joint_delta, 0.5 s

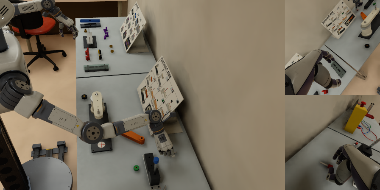R joints 49 26 -33 47 -1 -80 115, 696 -473 28, 33 -6 -94, -17 -99 0, 14, tips 17 26 106, 17 68 108, 6 43 74, -10 41 66, -21 39 60. L joints 89 98 -77 116 107 -66 -18, 421 410 305, 0 0 -100, -82 58 0, 65, tips 15 -7 125, 24 -87 126, 7 -87 126, -10 -41 66, -22 -39 60. Torso joints 731. Base. Camera 146 -1116 1119, 37 66 -65, 90 -44 6

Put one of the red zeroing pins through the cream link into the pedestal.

R499478496443486546518500t500500500i500500499m500500500r500500500l499500500 L500500500500500500500499t500500500i500500500m500499500r500500500l500500500
